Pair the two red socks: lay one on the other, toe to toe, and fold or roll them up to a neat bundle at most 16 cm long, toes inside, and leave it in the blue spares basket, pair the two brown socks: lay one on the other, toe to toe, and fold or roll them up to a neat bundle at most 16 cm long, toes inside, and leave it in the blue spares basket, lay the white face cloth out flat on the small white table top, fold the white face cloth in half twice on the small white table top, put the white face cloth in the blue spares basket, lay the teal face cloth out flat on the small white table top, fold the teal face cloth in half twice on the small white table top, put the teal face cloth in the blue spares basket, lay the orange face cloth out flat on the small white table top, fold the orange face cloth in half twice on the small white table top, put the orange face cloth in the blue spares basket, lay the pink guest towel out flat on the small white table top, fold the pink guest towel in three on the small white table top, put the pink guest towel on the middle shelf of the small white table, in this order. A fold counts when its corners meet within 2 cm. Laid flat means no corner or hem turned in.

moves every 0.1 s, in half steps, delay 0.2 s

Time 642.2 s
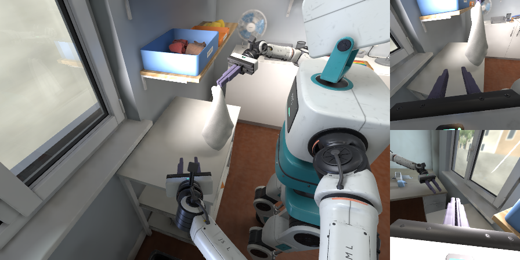C541 R523595435428534440435496576003e638595504 L493636366493544590600499508040e541592247

R459500490505512494500
R468498495504510496500
R484498496
hold
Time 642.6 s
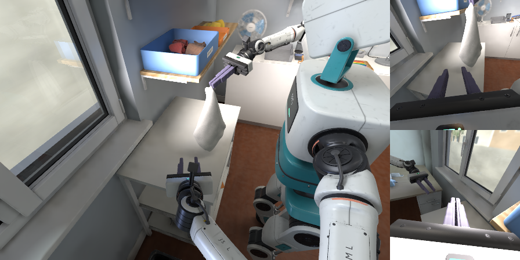C541 R514595432424540448442496582003e630560501 L493636366493544590600499508040e541592247

R500500502
hold
hold
hold
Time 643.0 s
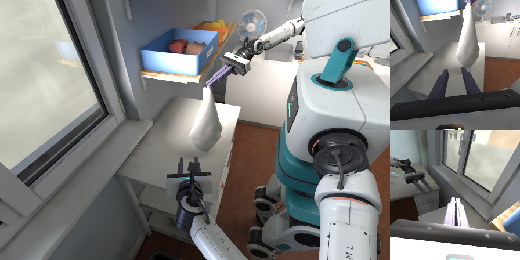C541 R513595432424540450443496582003e629559501 L493636366493544590600499508040e541592247

hold
hold
hold
hold
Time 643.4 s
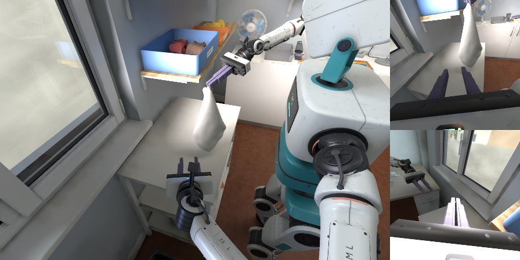C541 R513595432424540450443496582003e629559501 L493636366493544590600499508040e541592247

hold
hold
hold
hold
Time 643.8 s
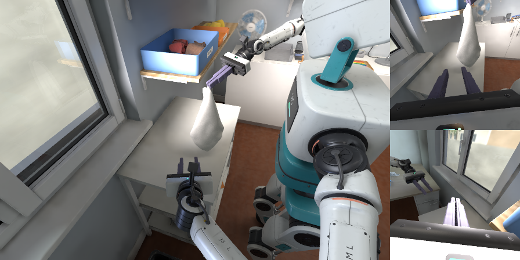C541 R513595432424540450443496582003e629559501 L493636366493544590600499508040e541592247

hold
hold
hold
hold
